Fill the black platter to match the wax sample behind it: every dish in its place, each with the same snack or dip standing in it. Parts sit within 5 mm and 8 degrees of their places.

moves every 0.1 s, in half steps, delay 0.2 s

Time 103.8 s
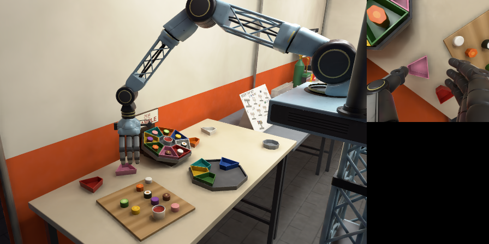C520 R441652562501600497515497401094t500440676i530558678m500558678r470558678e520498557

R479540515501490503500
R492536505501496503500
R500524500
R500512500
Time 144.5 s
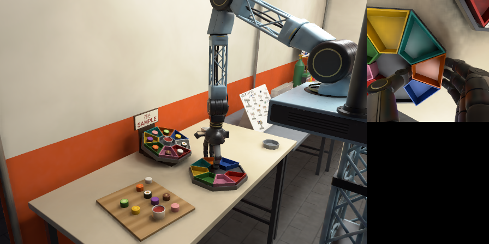C520 R540669581500600504488496599070t500451676i530545678m500545678r470546678e546485585

Rt500500499i500502500m500502500r500502500
Rt500499500i500502500m500502500r500502500
Rt500495500i500506500m500506500r500506500
Rt500491500i500510500m500510500r500510500
Rt500493500
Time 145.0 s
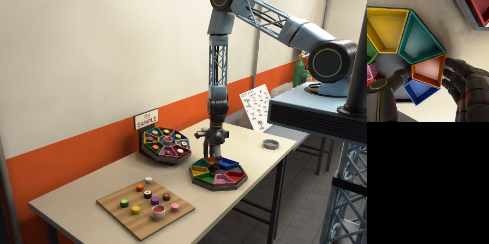C520 R540669581500600504488496599075t500449675i530547678m500547678r470548678e546485585

Ri500505500m500504500r500504500
Ri500501500
hold
hold
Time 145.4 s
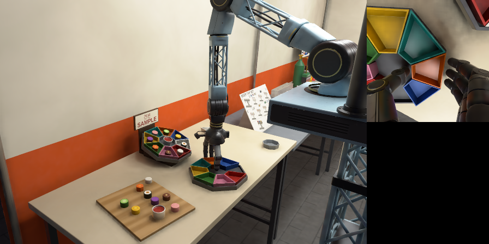C520 R540669581500600503489497599090t500442676i530556678m500556678r470556678e546485585

hold
R499490497
R499478497
R502460501
R504448505500496500500t500498500i500501500m500501500r500501500
R509454520500486500500i500502500m500502500r500502500
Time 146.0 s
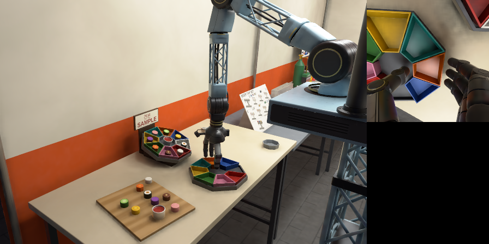C520 R541665581500600504489496599090t500442676i530556678m500556678r470556678e547480582

R516468535500476500500t500498500
R520482552498470499500
R522490557498466499500
R522494560500464500500
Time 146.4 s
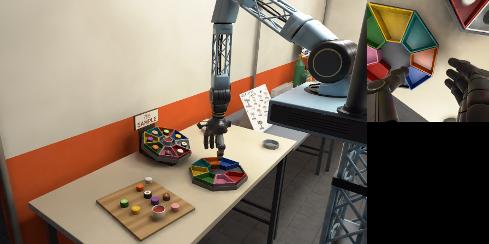C520 R543657586499600503476496597093t500441676i530557678m500557678r470557678e550473580

R521494562500464500500
R521496562500464500500
R521498559500464500500
R521496559500464500500
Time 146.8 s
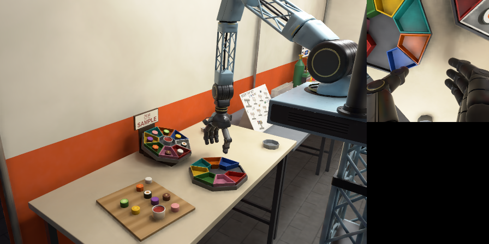C520 R548656601499600502447497585094t500440676i530558678m500557678r470558678e558472587

R523496558500464500500
R517496561502464501500
R511498567500464500500
R501496575500464500500
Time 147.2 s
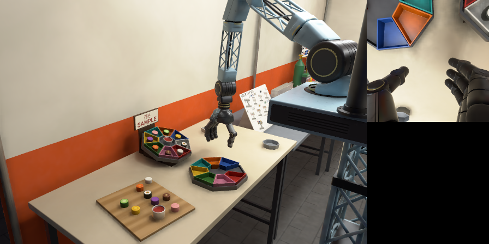C520 R553655614498600502425497567094t500440676i530558678m500557678r470558678e566472593

R495496579500464500500e520514521
R492498579500464500500
R493500578502464501500
R493502578502464501500
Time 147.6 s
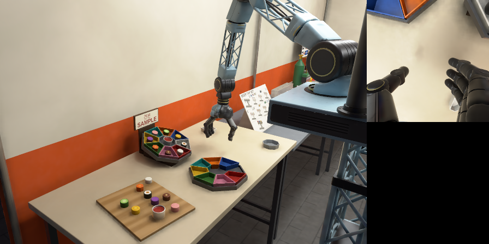C520 R552654629498600501411497546094t500440676i530558678m500557678r470558678e570474597

R493504578502464501500
R490504578500464500500
R492502579500464500500
R494502580502464501500
